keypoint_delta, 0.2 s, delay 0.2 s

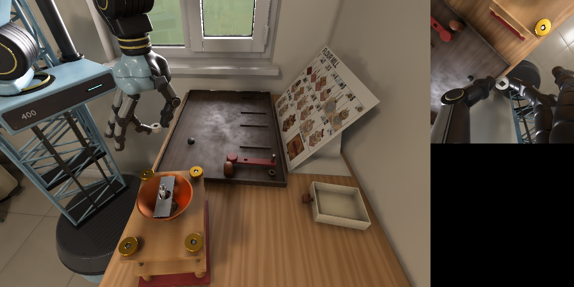R -162 305 430, -1 100 -2, -82 -2 -58, 24, tips 0 -24 176, 30 100 173, 0 22 178, -30 106 172. Camera 1364, -2 66 75, 100 3 0

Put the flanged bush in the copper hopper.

R516457448486501493510501509t500505499i500500500m500493497r500506496
